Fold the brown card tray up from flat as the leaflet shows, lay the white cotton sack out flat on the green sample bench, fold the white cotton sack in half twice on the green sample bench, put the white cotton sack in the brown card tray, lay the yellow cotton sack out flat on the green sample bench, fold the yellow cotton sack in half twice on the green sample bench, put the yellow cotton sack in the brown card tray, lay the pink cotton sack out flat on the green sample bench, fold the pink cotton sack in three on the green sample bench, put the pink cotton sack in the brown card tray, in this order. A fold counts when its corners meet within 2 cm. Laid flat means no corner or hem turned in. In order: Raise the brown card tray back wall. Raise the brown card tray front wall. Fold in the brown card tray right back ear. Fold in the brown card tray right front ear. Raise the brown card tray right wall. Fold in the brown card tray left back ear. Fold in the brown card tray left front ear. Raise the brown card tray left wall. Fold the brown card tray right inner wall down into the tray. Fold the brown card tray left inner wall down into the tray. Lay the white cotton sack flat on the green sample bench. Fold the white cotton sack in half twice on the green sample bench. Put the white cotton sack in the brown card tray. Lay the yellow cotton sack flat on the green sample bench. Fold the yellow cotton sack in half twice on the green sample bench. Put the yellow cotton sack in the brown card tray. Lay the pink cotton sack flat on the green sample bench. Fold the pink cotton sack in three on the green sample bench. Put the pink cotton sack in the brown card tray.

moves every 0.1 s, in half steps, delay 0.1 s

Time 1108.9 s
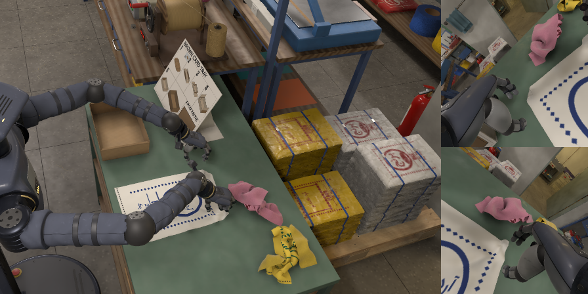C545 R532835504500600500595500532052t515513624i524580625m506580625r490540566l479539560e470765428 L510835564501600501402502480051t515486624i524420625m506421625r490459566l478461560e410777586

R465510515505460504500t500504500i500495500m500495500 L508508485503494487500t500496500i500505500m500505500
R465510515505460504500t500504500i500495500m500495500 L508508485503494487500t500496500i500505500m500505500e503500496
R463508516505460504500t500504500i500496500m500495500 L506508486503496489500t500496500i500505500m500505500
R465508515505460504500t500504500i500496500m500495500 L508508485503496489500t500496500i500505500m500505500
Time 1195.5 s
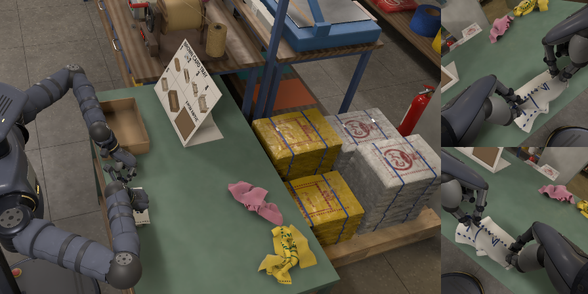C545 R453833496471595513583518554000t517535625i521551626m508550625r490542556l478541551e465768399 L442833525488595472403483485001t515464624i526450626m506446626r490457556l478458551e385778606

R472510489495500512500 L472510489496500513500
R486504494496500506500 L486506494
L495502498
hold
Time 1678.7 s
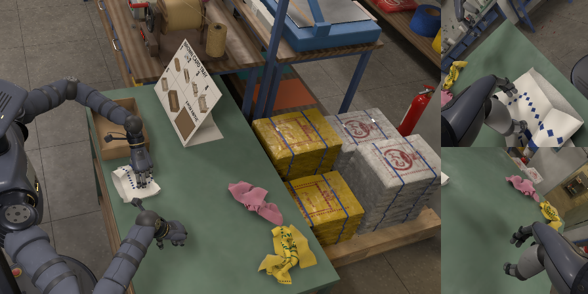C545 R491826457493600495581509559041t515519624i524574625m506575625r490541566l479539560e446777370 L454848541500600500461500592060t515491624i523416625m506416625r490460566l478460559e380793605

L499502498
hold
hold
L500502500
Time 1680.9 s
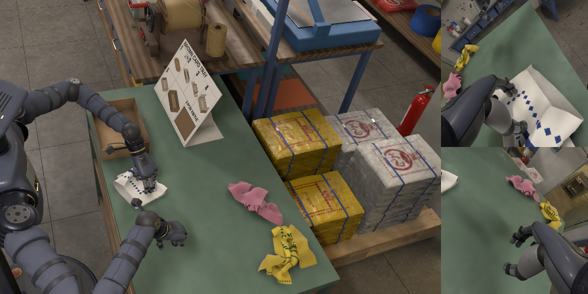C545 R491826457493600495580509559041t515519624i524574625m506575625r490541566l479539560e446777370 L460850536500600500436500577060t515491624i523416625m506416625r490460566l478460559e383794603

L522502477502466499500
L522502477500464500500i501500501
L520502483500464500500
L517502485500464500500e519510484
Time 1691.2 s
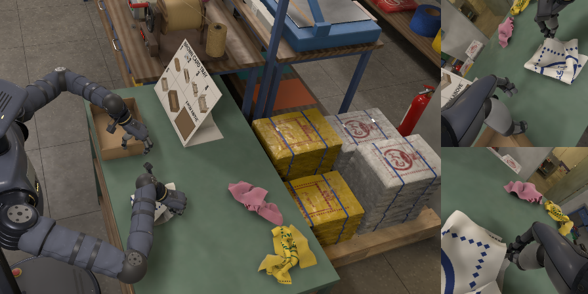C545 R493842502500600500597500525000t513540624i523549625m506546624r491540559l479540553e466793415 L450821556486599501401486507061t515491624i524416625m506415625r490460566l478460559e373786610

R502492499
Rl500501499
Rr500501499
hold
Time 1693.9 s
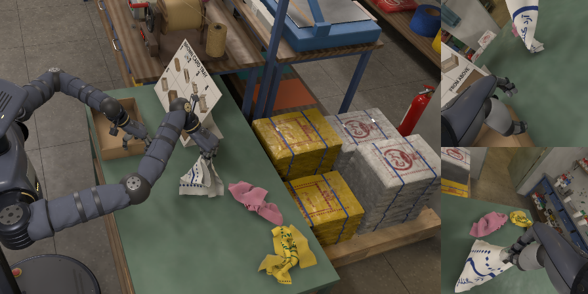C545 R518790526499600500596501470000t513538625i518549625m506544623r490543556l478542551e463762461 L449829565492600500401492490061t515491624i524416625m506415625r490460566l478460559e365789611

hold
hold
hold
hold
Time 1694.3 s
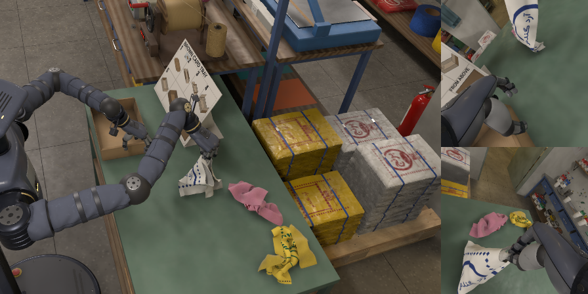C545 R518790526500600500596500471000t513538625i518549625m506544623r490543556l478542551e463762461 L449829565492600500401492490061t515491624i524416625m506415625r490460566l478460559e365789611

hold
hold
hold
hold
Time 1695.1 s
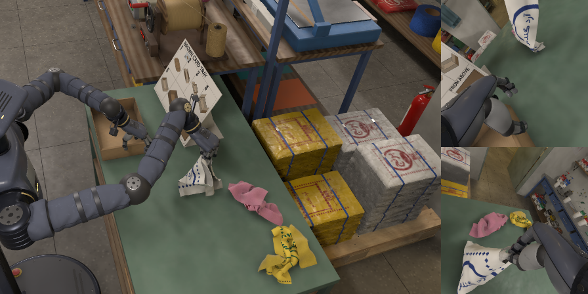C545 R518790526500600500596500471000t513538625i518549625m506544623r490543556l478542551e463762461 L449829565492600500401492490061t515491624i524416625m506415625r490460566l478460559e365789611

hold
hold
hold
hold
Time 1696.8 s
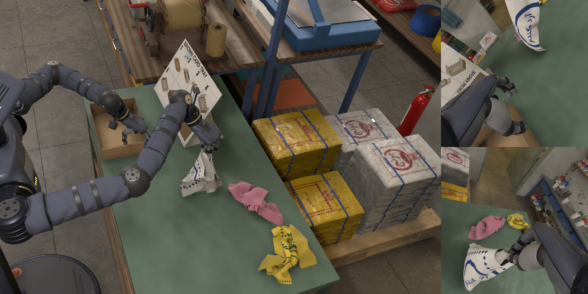C545 R518780526500600500596500471000t513538625i518549625m506544623r490543556l478542551e463753461 L449819564492600500401492490061t515491624i524416625m506415625r490460566l478460559e365781611

R500456500e500454500 L500456500e500454500
R500458500e500456500 L500458500e500456500
R499458498e500458500 L500458500e500458500
R499460498e500462500 L500460500e500460500
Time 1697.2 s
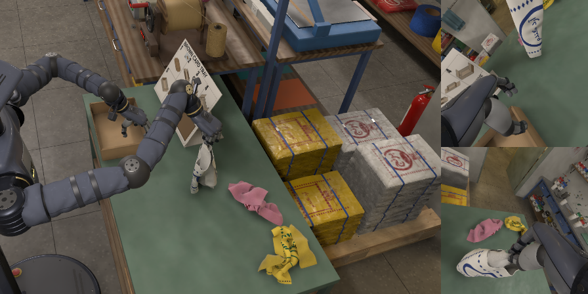C545 R518772526500600500596500471000t513538625i518549625m506544623r490543556l478542551e463743461 L449811565492600500401492490061t515491624i524416625m506415625r490460566l478460559e366771611

R500460500e500462500 L500460500e500462500
R500462500e500460500 L500462500e500462500
R498464501e500462500 L499464498e500464500
R500464500e500464500 L499466498e498464501
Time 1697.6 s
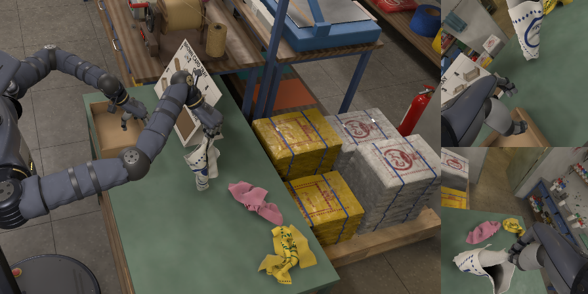C545 R518762526500600500596500471000t513538625i518549625m506544623r490543556l478542551e463734461 L450801565492600500401492490061t515491624i524416625m506415625r490460566l478460559e366762612

R500462500e501464502 L500462500e500462500
R499462498e500462500 L500462500e500462500
R499464498e500464500 L500464500e500466500
R500466500e500466500 L500466500e498468501
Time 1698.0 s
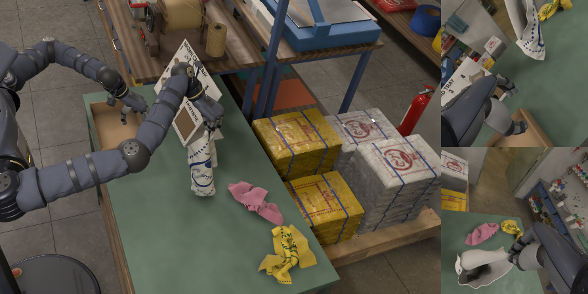C545 R518754526500600500596500471000t513538625i518549625m506544623r490543556l478542551e463726461 L450793564492600500401492490061t515491624i524416625m506415625r490460566l478460559e366754612

R500466500e501466502 L500466500e497466499
R500462500e500462500 L499462498e500460500
R500460500e500462500 L499462498e500460500
R499468498e502464499 L500468500e497464499
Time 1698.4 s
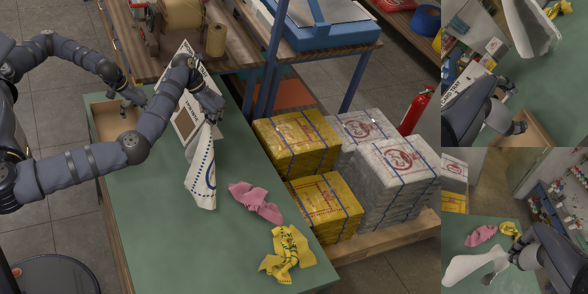C545 R518746526500600500596500471000t513538625i518549625m506544623r490543556l478542551e463718461 L450785564492600500401492490061t515491624i524416625m506415625r490460566l478460559e366746611

R499482498e501476497 L500480500e497474499
R500494500
hold
hold
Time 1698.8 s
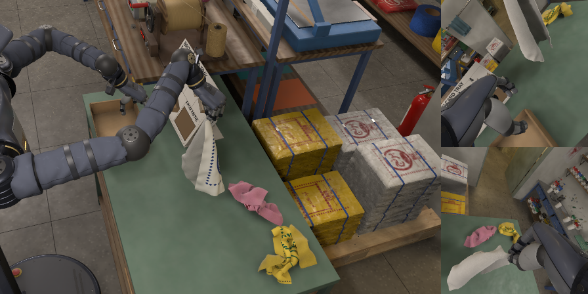C545 R518743526500600500596500471000t513538625i518549625m506544623r490543556l478542551e463713460 L449782564492600500401492490061t515491624i524416625m506415625r490460566l478460559e365741611

hold
hold
hold
hold
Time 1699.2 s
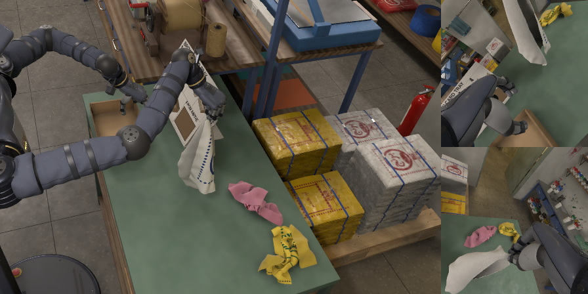C545 R518743526500600500596500471000t513538625i518549625m506544623r490543556l478542551e463713461 L449782565492600500401492490061t515491624i524416625m506415625r490460566l478460559e365741611

hold
hold
hold
hold
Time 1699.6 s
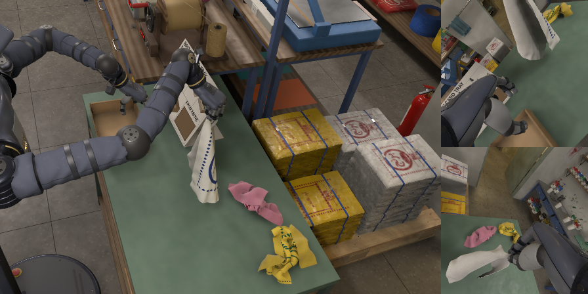C545 R518743526500600500596500471000t513538625i518549625m506544623r490543556l478542551e463713461 L450782565492600500401492490061t515491624i524416625m506415625r490460566l478460559e365741611

hold
hold
hold
hold
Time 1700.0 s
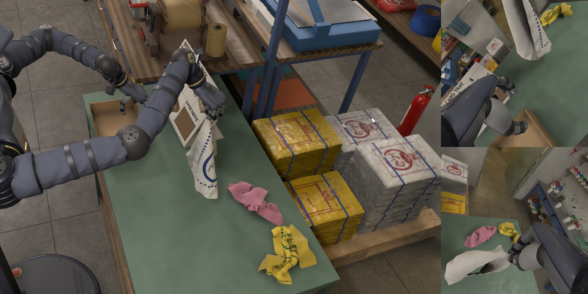C545 R518743526500600500596500471000t513538625i518549625m506544623r490543556l478542551e463713461 L450781564492600500401492490061t515491624i524416625m506415625r490460566l478460559e365741611

hold
hold
hold
hold
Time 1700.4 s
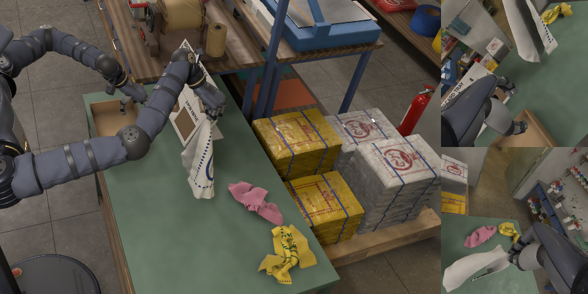C545 R518743526500600500596500471000t513538625i518549625m506544623r490543556l478542551e463713461 L450781565492600500401492490061t515491624i524416625m506415625r490460566l478460559e365741611

hold
hold
hold
hold
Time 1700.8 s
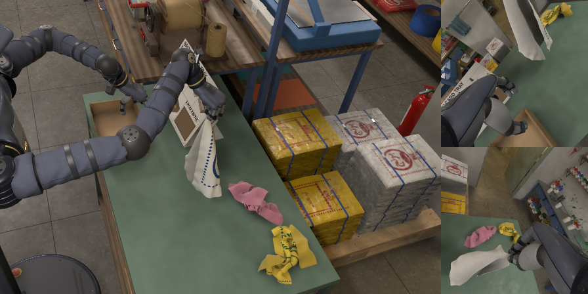C545 R518743526500600500596500471000t513538625i518549625m506544623r490543556l478542551e463713461 L450781565492600500401492490061t515491624i524416625m506415625r490460566l478460559e365741611

hold
hold
hold
hold
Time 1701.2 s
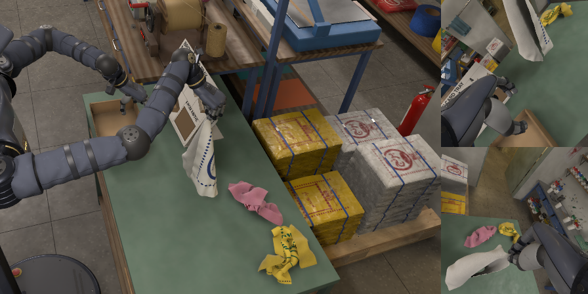C545 R518743526500600500596500471000t513538625i518549625m506544623r490543556l478542551e463713461 L450781564492600500401492490061t515491624i524416625m506415625r490460566l478460559e365741611

hold
hold
hold
hold
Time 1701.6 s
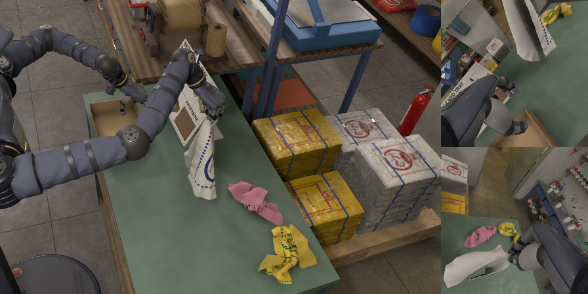C545 R518743526500600500596500471000t513538625i518549625m506544623r490543556l478542551e463713461 L450781565492600500401492490061t515491624i524416625m506415625r490460566l478460559e365741611

hold
hold
hold
hold
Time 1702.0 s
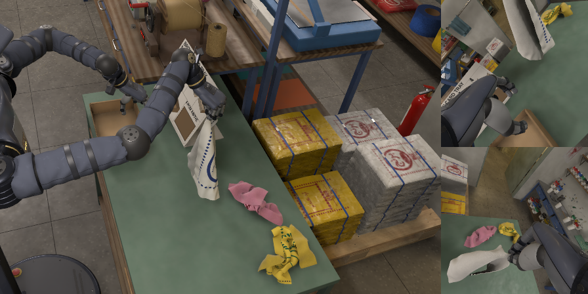C545 R518743526500600500596500471000t513538625i518549625m506544623r490543556l478542551e463713461 L450781564492600500401492490061t515491624i524416625m506415625r490460566l478460559e365741611

hold
hold
hold
hold
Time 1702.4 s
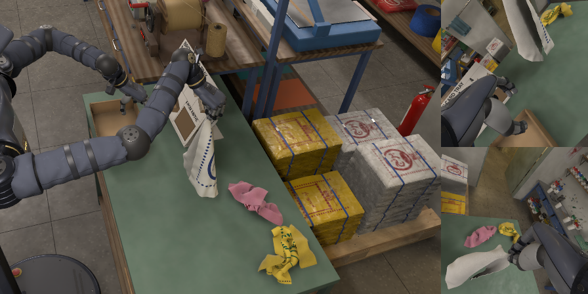C545 R518743526500600500596500471000t513538625i518549625m506544623r490543556l478542551e463713461 L450781564492600500401492490061t515491624i524416625m506415625r490460566l478460559e365741611

hold
hold
hold
hold
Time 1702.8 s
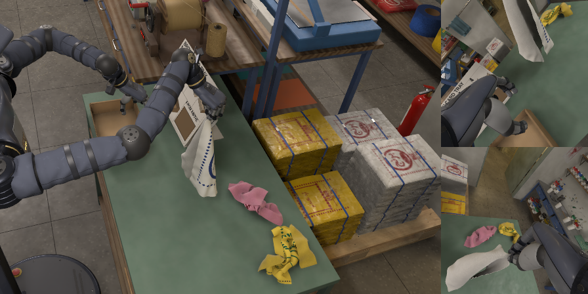C545 R518743526500600500596500471000t513538625i518549625m506544623r490543556l478542551e463713461 L450781565492600500401492490061t515491624i524416625m506415625r490460566l478460559e365741611

hold
hold
R500496500500492500500 L502500504494498501500t500495500i500505500m500505500
R501494502500484500500 L505500506487496500500
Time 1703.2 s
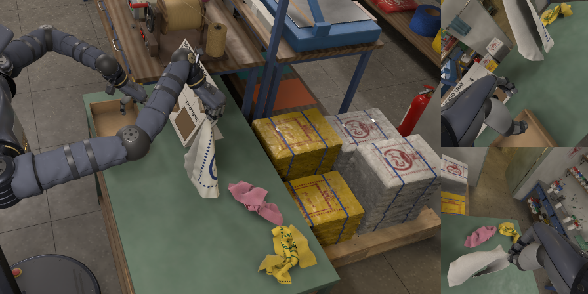C545 R518743526500600500596500471000t513538625i518549625m506544623r490543556l478542551e463713461 L450781564492600499401492490061t515491624i524416625m506415625r490460566l478460559e365741611

R501490502500474500500 L507500510482494500500t500499500i500501500m500501500
R501488502500466500500 L509500513478492500500t500489499i499505500m500504499r500500499l501500499
R504486503500462500500 L512500514474492502500t500498500i500501500m500501500r500500501l501500500
R504486503500462500500 L512498514474492502500t500489499i500506500m500506499r500500499l500500499
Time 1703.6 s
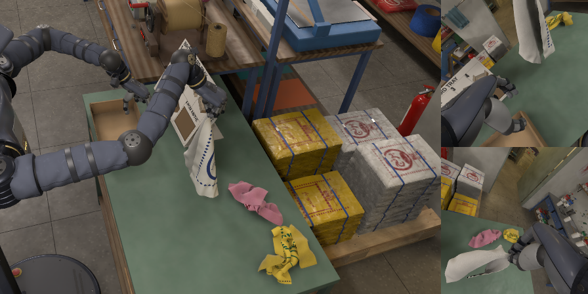C545 R518741527500600500600500492000t513538625i518549625m506543623r490543556l478542551e465713456 L451781566491598484402489486047t515483624i523421625m506420625r490460566l479461559e363741612

R504486503502462499500 L512500514474490502500t500504501i500499501m500500501r500500501l500500501
R503488505502462499500 L512502514473490500500
R503488505500462500500 L511502512475492499500t500506500i500497500
R502488504500462500500 L511500512475492499500m500499500
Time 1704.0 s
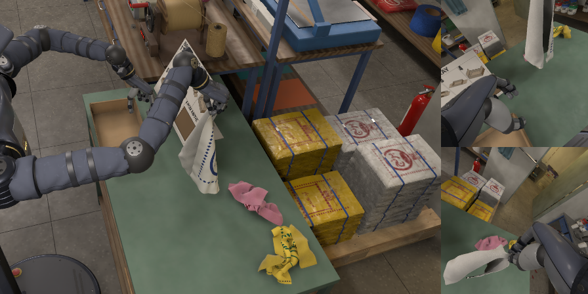C545 R519738528501600500598499521000t513538625i518549625m506543623r490543556l478542551e467714451 L454781569492593464403485482048t515485625i523421626m506421625r490460566l479461560e360742612

R504490503500462500500e504500478 L511500508476492501500
R504494503501462502500e504498482 L513500503478492500500
R504496503501462502500 L515502499479490499500
R504500503500462500500 L513502500479490499500
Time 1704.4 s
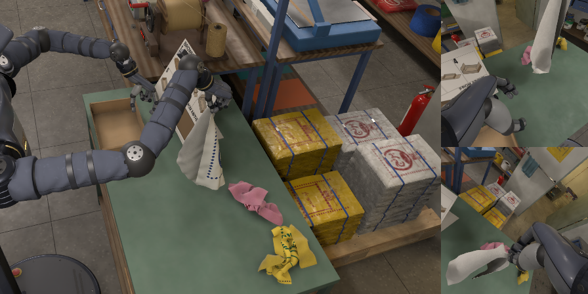C545 R520736529500600500588500548000t513538625i518549625m506544623r490543556l478542551e468714447 L457781569494585448404481479050t515486624i524421625m506421625r490460567l479461560e359744612

R504500503502462499500 L513502500479492499500
R504500503502462499500 L513502500479492497500
R502500504500462500500 L513502500479490497500
R502500504500462500500 L513502498479490499500
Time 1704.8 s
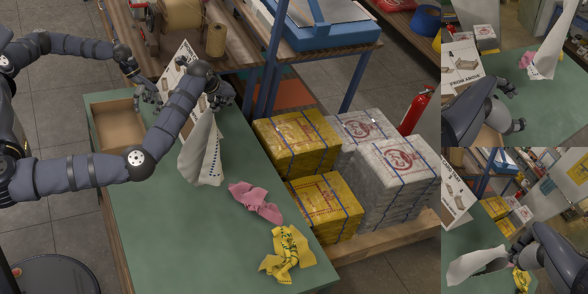C545 R521736529501600500570500571000t513538625i518549625m506544623r490543556l478542551e468716445 L460781569499576435405478476050t515486624i524421625m506421625r490460567l479461560e359746611

R502500504500462500500 L513502498479492499500
R504500503500462500500 L513502500479492499500
R503500501500470500500 L511502499484492499500
R501498502500478500500 L508502498488494499500
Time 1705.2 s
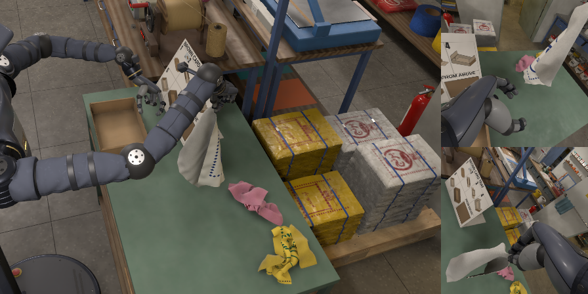C545 R521736530500600500548500588000t513538625i518549625m506544623r490543556l478542551e468716448 L463781568504565424407475474050t515486624i524421625m506421625r490460567l479461560e359749610

R500498500500488500500
hold
hold
hold
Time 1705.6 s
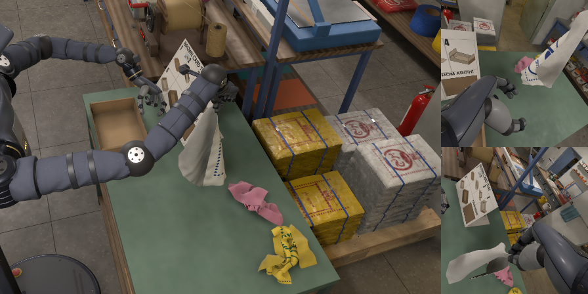C545 R521736530501600500541500591000t513538625i518549625m506544623r490543556l478542551e467716449 L464782568505562422407474473050t515486624i524421625m506421625r490460567l479461560e359750610

hold
hold
hold
hold
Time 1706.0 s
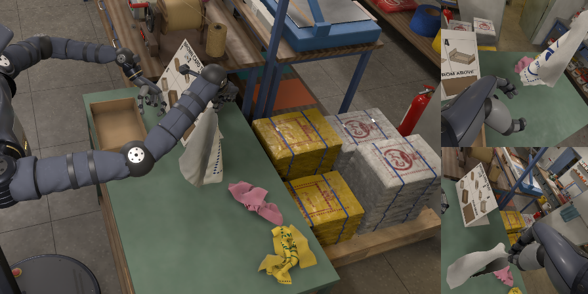C545 R521736530500600500541500591000t513538625i518549625m506544623r490543556l478542551e467716449 L464782568505562422407474473050t515486624i524421625m506421625r490460567l479461560e359750610

hold
hold
hold
hold
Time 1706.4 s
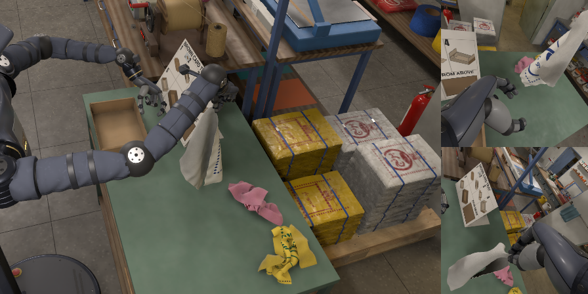C545 R521736530500600500541500591000t513538625i518549625m506544623r490543556l478542551e467716449 L464782568505562422407474473050t515486624i524421625m506421625r490460567l479461560e359750610

hold
hold
hold
hold
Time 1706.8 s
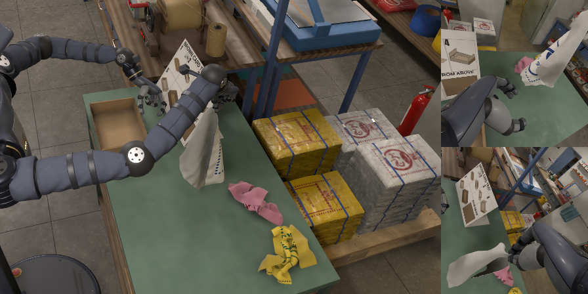C545 R521736530500600500541500591000t513538625i518549625m506544623r490543556l478542551e467716449 L464782568505562422407474473050t515486624i524421625m506421625r490460567l479461560e359750610

hold
hold
hold
hold
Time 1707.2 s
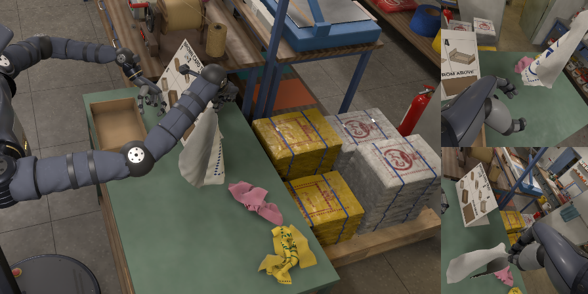C545 R521736530500600500541500591000t513538625i518549625m506544623r490543556l478542551e467716449 L464782568505562422407474473050t515486624i524421625m506421625r490460567l479461560e359750610

hold
hold
hold
hold
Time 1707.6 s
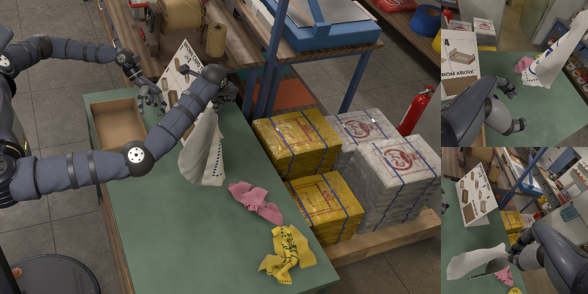C545 R521736530500600500541500591000t513538625i518549625m506544623r490543556l478542551e467716449 L464782568505562422407474473050t515486624i524421625m506421625r490460567l479461560e359750610

hold
hold
hold
hold
